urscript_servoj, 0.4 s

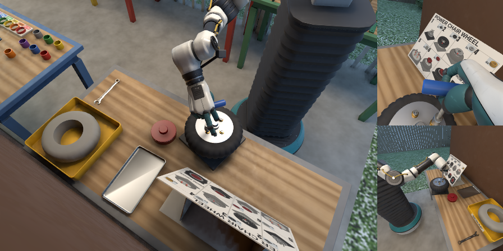R joints 22 46 83 76 -66 -11, 535 -412 229, 8 41 -91, 97 17 16, 3, tips 19 56 114, 20 43 82, 4 106 126, -6 33 56, -24 38 53. Torso joints 462. Base. Camera 961 -440 887, -51 -7 -86, -13 99 -1
servoj([0.3756, 0.7988, 1.4566, 1.3223, -1.1578, -0.1960])
rq_move(246)
set_thumb([0.019, 0.056, 0.114])
set_index([0.020, 0.043, 0.082])
set_middle([0.004, 0.106, 0.126])
set_ring([-0.006, 0.033, 0.056])
set_little([-0.024, 0.038, 0.053])
set_torso([0.462])
set_base([0.000, 0.000, 0.0000])

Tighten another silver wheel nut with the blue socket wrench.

servoj([0.2219, 0.7750, 1.6522, 0.9554, -0.9581, 0.3015])
rq_move(255)
set_thumb([0.018, 0.072, 0.104])
set_index([0.020, 0.039, 0.081])
set_middle([0.004, 0.106, 0.125])
set_ring([-0.005, 0.035, 0.055])
set_little([-0.022, 0.038, 0.052])
set_base([0.000, 0.000, -0.0001])
